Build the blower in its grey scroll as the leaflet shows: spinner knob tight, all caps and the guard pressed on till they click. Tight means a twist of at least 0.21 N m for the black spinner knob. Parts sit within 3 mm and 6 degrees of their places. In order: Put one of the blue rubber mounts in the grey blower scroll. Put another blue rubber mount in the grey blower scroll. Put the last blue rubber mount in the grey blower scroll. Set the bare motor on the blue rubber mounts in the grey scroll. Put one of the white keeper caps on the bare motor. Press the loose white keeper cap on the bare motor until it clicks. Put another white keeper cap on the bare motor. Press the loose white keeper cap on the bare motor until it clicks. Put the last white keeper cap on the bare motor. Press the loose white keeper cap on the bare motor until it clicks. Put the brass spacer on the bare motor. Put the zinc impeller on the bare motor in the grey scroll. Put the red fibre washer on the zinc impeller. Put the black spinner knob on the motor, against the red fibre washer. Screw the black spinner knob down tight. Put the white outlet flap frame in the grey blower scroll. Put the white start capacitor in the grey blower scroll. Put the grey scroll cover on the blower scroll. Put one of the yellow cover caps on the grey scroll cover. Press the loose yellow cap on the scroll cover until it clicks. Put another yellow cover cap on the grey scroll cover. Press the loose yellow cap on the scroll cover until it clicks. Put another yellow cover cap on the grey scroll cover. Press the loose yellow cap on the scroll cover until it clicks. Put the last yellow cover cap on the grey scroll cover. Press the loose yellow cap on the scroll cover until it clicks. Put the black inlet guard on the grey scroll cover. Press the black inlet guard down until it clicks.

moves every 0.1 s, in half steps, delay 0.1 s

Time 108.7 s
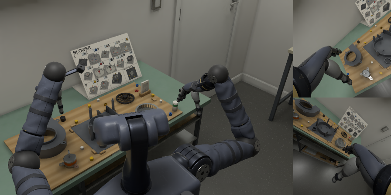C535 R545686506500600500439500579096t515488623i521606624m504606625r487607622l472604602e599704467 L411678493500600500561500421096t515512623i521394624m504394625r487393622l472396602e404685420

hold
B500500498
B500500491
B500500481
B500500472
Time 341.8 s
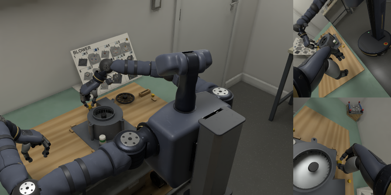C535 R430729562500600500408500462003t515533624i516559625m506544573r490540565l479539559e530685574 L398716459500600500420500440040t515481624i524426625m506425625r490459566l478461560e420680386

R501510502r500500498l500500498
hold
hold
R502514500
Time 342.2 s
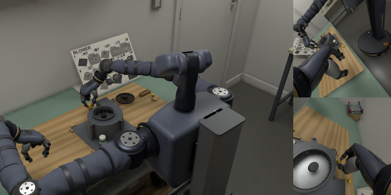C535 R430729562500600500408500462003t515533624i516559625m506544571r490540563l478539557e531685574 L398716459500600500420500440040t515481624i524426625m506425625r490459566l478461560e420680386

R502516500
hold
hold
R500494500t501504499i501495498
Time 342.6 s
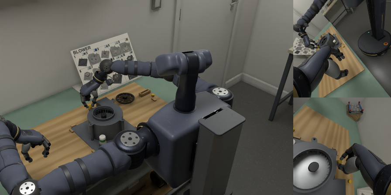C535 R430730562500600500408500462004t515533624i516560625m506544571r490540563l478539557e531686574 L398716459500600500420500440040t515481624i524426625m506425625r490459566l478461560e420680386

R502474492t500501500i500498500
R504460466t500498500i500501500e507470504
R510458436500502500500t500491501i499510501m500500501r500500501l500500501
R513476415500504500500m500500502r500500502l500500502
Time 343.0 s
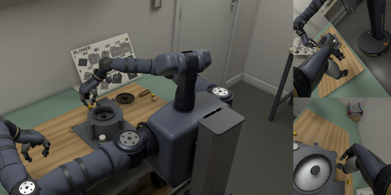C535 R431724557500600500408500462003t515534623i516559625m506544571r490540563l478539557e531683574 L397716460500600500420500440040t515481624i524426625m506425625r490459566l478461560e420680386

R516494405500504500500m500500502
R516508405500504500500m500500502r500500502
R516514405500504502500l501500501e489486493
R516522405500504500500r500500501
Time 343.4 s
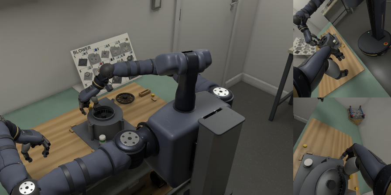C535 R434723537500600500406500465013t515527624i515566625m506544573r490540565l478539559e531679574 L397717459500600500420500440040t515481624i524426625m506425625r490459566l478461560e420680385

R516528405498504500500i500501500m500500501
R513534406
R514540411500502500500
R514544411500504500500
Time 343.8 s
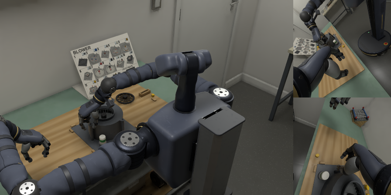C535 R437731514500600500405500467014t515527624i515567625m506544574r490540566l479539559e525679570 L397716459500600500420500440040t515481624i524426625m506425625r490459566l478461560e420680386

R515548415
R513558431500502500500
R511566449500502500500
R507556473e491558485
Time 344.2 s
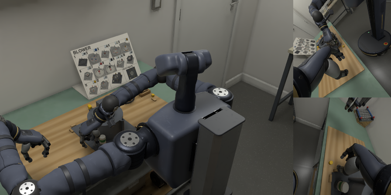C535 R440741500500600500405500469014t515527624i515567625m506544574r490540566l479539559e520683566 L397716459500600500420500440040t515481624i524426625m506425625r490459566l478461560e420680386

R502540490
R500522500
R500508500
hold
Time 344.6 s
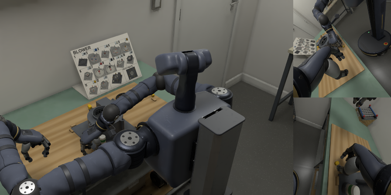C535 R440749497500600500405500470014t515527624i515567625m506544574r490540566l479539559e518692564 L397716459500600500420500440040t515481624i524426625m506425625r490459566l478461560e420680386

hold
R502514500t500498500i500501500
R502530500
R502534500
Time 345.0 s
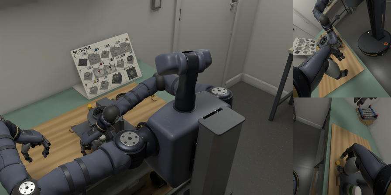C535 R440752497500600500405500469016t515526624i516568625m506544574r490540566l479539559e519694563 L397717459500600500420500440040t515481624i524426625m506425625r490459566l478461560e420680385

R500530500
R500518500
hold
hold
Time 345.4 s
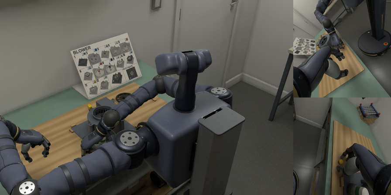C535 R441756497500600500405500469016t515525624i516568625m506544574r490540566l479539559e519697563 L397717459500600500420500440040t515481624i524426625m506425625r490459566l478461560e420680385

R500498502t500503500i499497500
R499498504t500504500
Ri500496500
Rt500503500i501495500
Rt500503500
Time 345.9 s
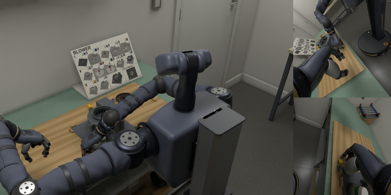C535 R440756498500600500405500469012t515528624i515566625m506544574r490540566l479539559e519697563 L397717459500600500420500440040t515481624i524426625m506425625r490459566l478461560e420680385

Rt500503500i500496500
Rt500503500
Rt500501500
R500496500t500505499i501494498m500500498r500500498l500500499
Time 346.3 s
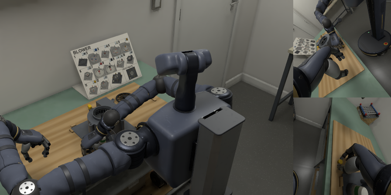C535 R440756498500600500405500469007t515531624i515561626m506544574r490540566l479539559e519697563 L397717459500600500420500440040t515481624i524426625m506425625r490459566l478461560e420680385

R502480500t500507498i501492497m500500497r500500497l500500497
R502460507m500500497
R497444528500502500500t501508498i501493498m500500497r500500497l501500497
R491434551500504500500m500500497r500500497l501501498
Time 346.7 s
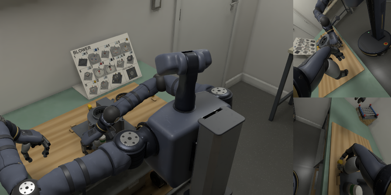C535 R440748500500600500405500470005t515531624i516559625m506544571r490540562l479539556e520692565 L397717459500600500420500440040t515481624i524426625m506425625r490459566l478461560e420680385

R489432567500506500500m500500497l501501498e522452526
R490434572500506500500m500500497r500500497l500500498
R492434574500506500500
R491436576500506500500m500500497r500501497l500500498
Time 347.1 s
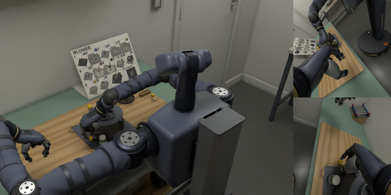C535 R438736513500600500404500474005t515532624i516560625m507544568r490540560l479540554e524685569 L397717459500600500420500440040t515481624i524426625m506425625r490459566l478461560e420680385

R489440576500506500500
R489450569500506500500t501508498m500500497
R493482544m500500497r499501499l500501499
R498516518
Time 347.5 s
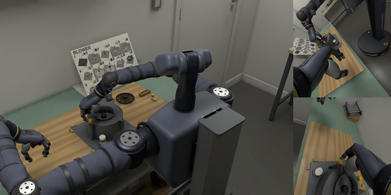C535 R436724529500600500402500478005t515532624i516560625m507544565r491541557l479540552e530679574 L397716459500600500420500440040t515481624i524426625m506425625r490459566l478461560e420680385

R499520504
R500508500m500501499r500501499l500501499
hold
hold
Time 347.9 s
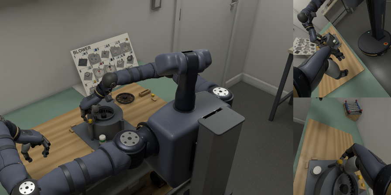C535 R436727530500600500402500478006t515532624i516560625m507545563r490542556l478542551e530681574 L397717459500600500420500440040t515481624i524426625m506425625r490459566l478461560e420680385

R500502500
R500504502
R501508504
R503510505
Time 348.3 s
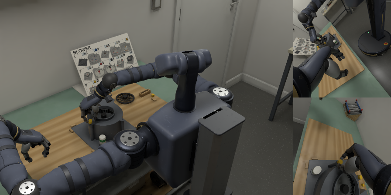C535 R436728530500600500402500478006t515532624i516560625m507545562r490542556l478542551e530681574 L397717459500600500420500440040t515481624i524426625m506425625r490459566l478461560e420680385

R501510502
R500510500
R500512500
R500510500
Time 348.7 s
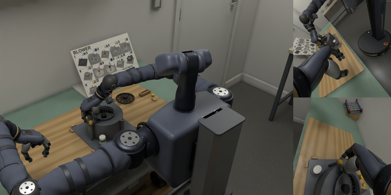C535 R436730530500600500402500478006t515532624i516560625m507545562r490542556l478542551e530682574 L397716459500600500420500440040t515481624i524426625m506425625r490459566l478461560e420680385

R500504500
Re500494500
hold
hold
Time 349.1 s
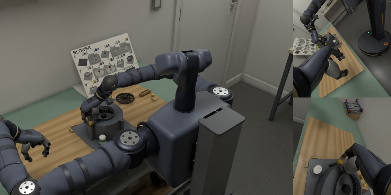C535 R436731530500600500402500478006t515532624i516560625m507545562r490542556l478542551e530682574 L397716459500600500420500440040t515481624i524426625m506425625r490459566l478461560e420679385

R502500500t501504499i501497499
R502498500t500499500i500499500
Rt500498500i500501500
R502494500t500497500i500502500
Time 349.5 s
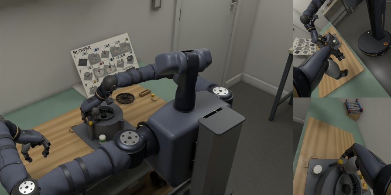C535 R436731530500600500402500478008t515531624i516561625m507545562r490542556l478542551e531682574 L397717459500600500420500440040t515481624i524426625m506425625r490459566l478461560e421679385

R502482500t500496500i500504500
R500474500t500497500
R500480500m500500501r500500501l500500501
Ri499502500m500499505r500500503l500499504
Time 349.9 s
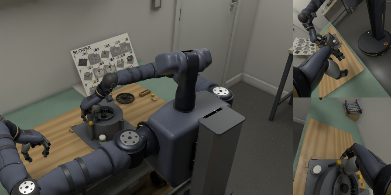C535 R436727530500600500402500478013t515527624i516564625m507545562r490542556l478542551e531681574 L397716459500600500420500440040t515481624i524426625m506425625r490459566l478461560e421679385

Ri499502500m500498507r500499504l500499503
Rt500499500m500500505r500498507l501498505
Rt500504500i500496500m499500508r500498507l501498506
R500502498
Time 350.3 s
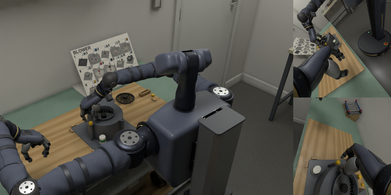C535 R436727530500600500402500478014t515527624i515567625m507544569r490540562l478540556e531680574 L397717459500600500420500440040t515481624i524426625m506425625r490459566l478461560e421679385

R500504498i500495500
R502504499t500504500i501495500m500500501
R502504500i501495500
R501506502t500503500i501495500
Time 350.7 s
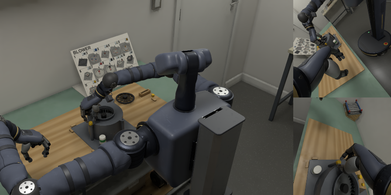C535 R436727530500600500402500478005t515532624i516560625m506544574r490540566l479539560e531680574 L397717459500600500420500440040t515481624i524426625m506425625r490459566l478461560e421679385

R500508502t500503500i500495500
R500510500t500504500i500495500
R502512500i501495500
R504514501t499500500
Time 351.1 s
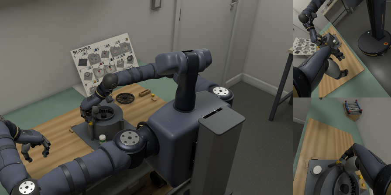C535 R436728530499600500402499478000t515535624i516556626m506544574r490540566l479539560e531681574 L397716459500600500420500440040t515481624i524426625m506425625r490459566l478461560e421679385

R503516503t500506498i501492497m500500499r500500499l500500499
Rt501506498m500500498r500501498l500501498
Rt501508498i501491497m500500497
Rt501508498i502490497r500501498l500501498
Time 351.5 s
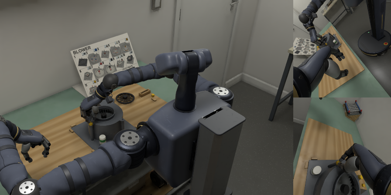C535 R436728530498600500402499478000t515537624i516554625m506544573r490540564l479539558e531682574 L397717459500600500420500440040t515481624i524426625m506425625r490459566l478461560e421679385

Rt501509498i502489497m500500498r500500498
R503512503m500500498
R503494503t500502499i500496498m500500499
R504474509499502498500t500493500i499507499m500500502r500500502l500500501
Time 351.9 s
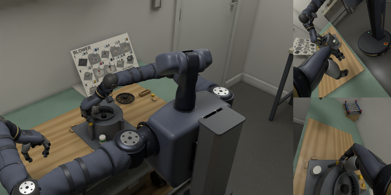C535 R436728530499600500402499478000t515541623i517553626m506544570r490541562l478540557e531681574 L397717459500600500420500440040t515481624i524426625m506425625r490459566l478461560e421679385

R497460528498510500500t499486501i498514500m500500504l501499503
R492460549496520499500m500499503e507470504
R487478569494528499500t500492501m500500502r500500502l500500501e513484507
R482494582494532500500i500504500e511498507 Le500502502
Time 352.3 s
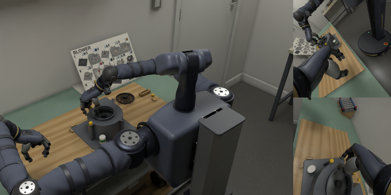C535 R435721538500600498401500488011t515528624i515565626m506543574r490541565l479539559e532677575 L398716459500600500420500440040t515481624i524426625m506425625r490459566l478461560e420680385

R482506588494534500500
R482508588494536500500l500500501
R481508586494536500500
R481516584496536501500
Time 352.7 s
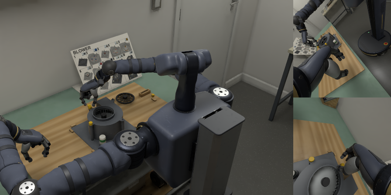C535 R431722556499600493401500514015t515526625i515567626m506544574r490541566l478540559e534678576 L397716459500600500420500440040t515481624i524426625m506425625r490459566l478461560e420680386

R480524588496536501500
R479530592495536503500e489508495
R481534592495534503500
R482536590495534503500
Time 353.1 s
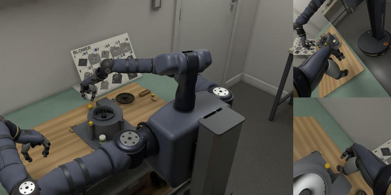C535 R426727576495599489408500540015t515526625i515567626m506544574r490541566l478539560e532681575 L397716459500600500420500440040t515481624i524426625m506425625r490459566l478461560e420680385

R482542588495536503500
R485546585497536503500
R487556567497528503500
R490566547497520503500
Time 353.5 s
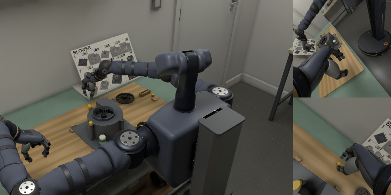C535 R423739596490599486423501564015t515526625i515567626m506544574r490541566l478539560e526687570 L397717459500600500420500440040t515481624i524426625m506425625r490459566l478461560e420680385

R493560527500510502500
R497548512502504500500
R500526502
hold
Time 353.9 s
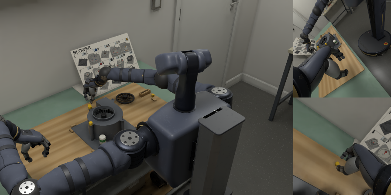C535 R422749600489598486426501568015t515526625i515567626m506544574r490541566l478539560e523692567 L397717459500600500420500440040t515481624i524426625m506425625r490459566l478461560e420680385

hold
R500516498t500499500i500501500
R499530498
R499534498
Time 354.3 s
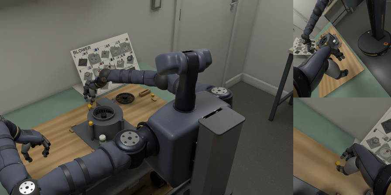C535 R422751599489599487426501568015t515526625i515568626m506544574r490541566l478539560e522694567 L397716459500600500420500440040t515481624i524426625m506425625r490459566l478461560e420680385

R498528500
R502518500
hold
hold
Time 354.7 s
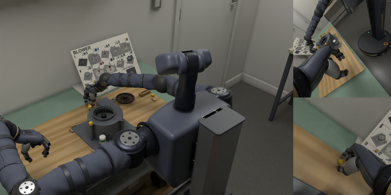C535 R422756599489598487426501567016t515525625i515568626m506544574r490541566l478539560e521697565 L397717459500600500420500440040t515481624i524426625m506425625r490459566l478461560e420680385

hold
Rt500506500i500495500
hold
Rt500506500i500494500
Rt500505500i500494500
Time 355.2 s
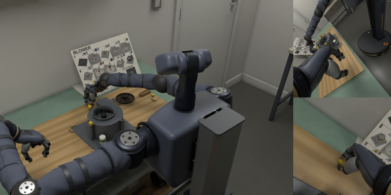C535 R422756599489599487426501567009t515530625i516564626m506544574r490541566l478539560e521697565 L397717459500600500420500440040t515481624i524426625m506425625r490459566l478461560e420680385

Rt500503499i500496499l501500499
Rt501508498i501492498m500500497r500500498l501500498
Rt501509497i502492497r500500497l501500497
Ri501492497m500500497
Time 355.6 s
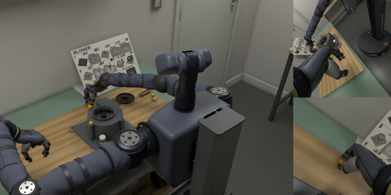C535 R422756599489599487426501567005t515533624i516561625m506544573r490541565l479539559e521697565 L397717459500600500420500440040t515481624i524426625m506425625r490459566l478461560e420680385

Rt500509498m500500497r500500497l501500497
Ri501492498m500500497r500500497
Rm500500497l500500498
Rm500500497r500500497l500500498
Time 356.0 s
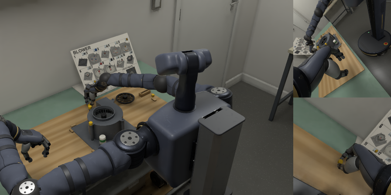C535 R422756599489599487426501567004t515533624i516561625m506544569r490540561l479540555e521697565 L397717459500600500420500440040t515481624i524426625m506425625r490459566l478461560e420680385

hold
R500488500t501508497m500500497r500501497l500501498
R502466500e507474512
R506440500m500500497r499501498l500501498
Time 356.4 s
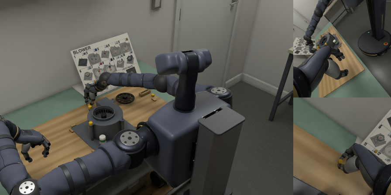C535 R422754599489598487426500567004t515533624i516561626m506544566r491541558l479540553e522696565 L397717459500600500420500440040t515481624i524426625m506425625r490459566l478461560e420680385

R512418495
R524408487500498500500
R543414478500496500500t502508498i501491497m500501499r500501499l500501499
R563430470500494500500
